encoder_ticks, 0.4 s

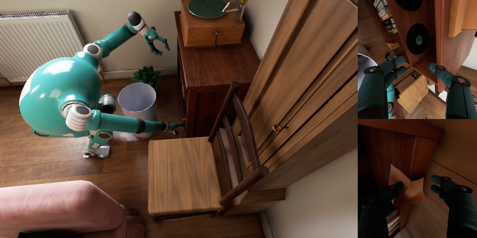R joints 103 15 -122 37 3 -21 -57, 702 8 90, 64 27 -72, -67 -27 -69, 57, tips 0 -38 146, 12 36 147, -12 36 147. L joints 116 77 -20 121 -100 103 44, 611 194 730, 61 -21 -76, 71 -27 65, 48, tips 0 33 145, 12 -32 146, -12 -31 146. Torso joints 8. Camera 601 -813 1502, 6 55 -84, 100 -10 0
3223,2218,660,2464,2077,1812,1398,57,0,-38,146,12,36,147,-12,36,147,3368,2919,1822,3429,912,3216,2554,48,0,33,145,12,-32,146,-12,-31,146,8

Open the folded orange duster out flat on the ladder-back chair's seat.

3251,2216,594,2482,2222,1846,1327,71,0,-43,146,12,41,147,-12,41,147,3368,2919,1821,3428,912,3217,2554,48,0,33,145,12,-33,146,-12,-32,146,8
